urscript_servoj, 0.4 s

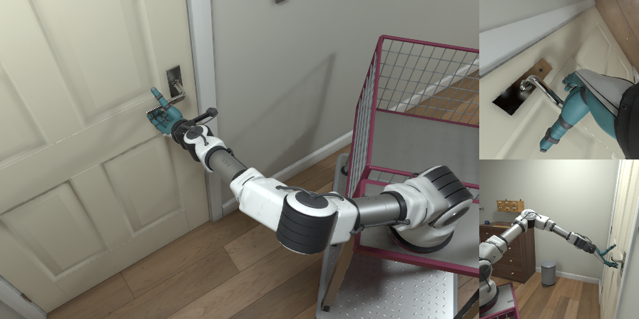R joints 49 62 -66 97 -37 -6 -90, 128 -863 1015, -55 -81 20, -20 -11 -97, 96, tips 17 -24 118, 20 120 117, 4 109 125, -13 107 122. Camera 922 -460 2131, -51 -11 -85, -21 98 1
servoj([0.8576, 1.0816, -1.1536, 1.6960, -0.6440, -0.1043, -1.5648])
rq_move(0)
set_thumb([0.017, -0.024, 0.118])
set_index([0.020, 0.120, 0.117])
set_middle([0.004, 0.109, 0.125])
set_ring([-0.013, 0.107, 0.122])

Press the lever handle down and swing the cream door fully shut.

servoj([0.6623, 1.1312, -1.2809, 1.9036, -0.5189, -0.2274, -1.5034])
set_thumb([0.015, -0.013, 0.123])
set_index([0.021, 0.106, 0.124])
set_middle([0.004, 0.107, 0.125])
